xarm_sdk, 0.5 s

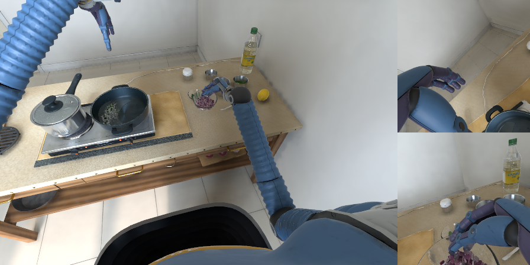R 764 -234 910, 49 65 -58, 80 -60 1, 0, tips 14 31 144, 23 44 142, 5 47 142, -10 45 138. L 855 124 1170, 0 0 -100, -100 0 0, 116, tips 15 27 139, 23 -111 142, 6 -111 142, -11 -111 137. Camera 71 -19 1509, 60 -16 -78, -25 -97 0
right.set_servo_cartesian([764.5, -233.5, 910.3, 179.4, -54.6, 53.7])
right.set_gripper_position(0)
right.move_thumb(13.7, 30.7, 144.1)
right.move_index(23.2, 44.4, 141.8)
right.move_middle(5.4, 46.5, 141.8)
right.move_ring(-10.2, 45.4, 138.5)
left.set_servo_cartesian([854.8, 124.2, 1169.9, 179.9, 0.1, -90.0])
left.set_gripper_position(850)
left.move_thumb(15.1, 26.8, 138.8)
left.move_index(23.1, -110.9, 142.2)
left.move_middle(6.0, -110.8, 142.1)
left.move_ring(-10.6, -111.5, 137.5)

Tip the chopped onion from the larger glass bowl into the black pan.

right.set_servo_cartesian([765.8, -231.9, 912.4, 180.6, -54.9, 53.3])
right.move_thumb(18.8, 62.7, 139.1)
right.move_index(18.0, 26.8, 131.9)
right.move_middle(5.1, 36.0, 136.2)
right.move_ring(-10.2, 37.4, 133.5)
left.set_servo_cartesian([854.4, 125.6, 1170.0, 179.9, 0.1, -90.0])
